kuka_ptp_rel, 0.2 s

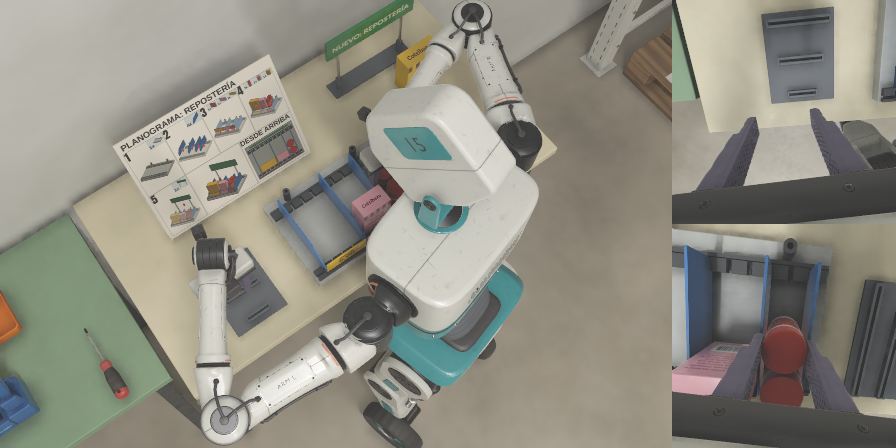R joints 91 41 -95 138 -97 89 -65, 300 -136 118, 9 -2 -100, -30 -95 0, 49. L joints 87 77 -74 124 -83 101 -143, 350 331 193, 0 0 -100, -21 -98 0, 64. Torso joints 406. Base. Camera -198 576 1852, 27 -29 -92, -77 -63 -3

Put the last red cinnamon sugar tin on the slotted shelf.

R: PTP_REL {A1 -0.05, A2 0.02, A3 -0.04, A4 -0.04, A5 -0.09, A6 -0.03, A7 -0.03}
R: GRIP(64.1)
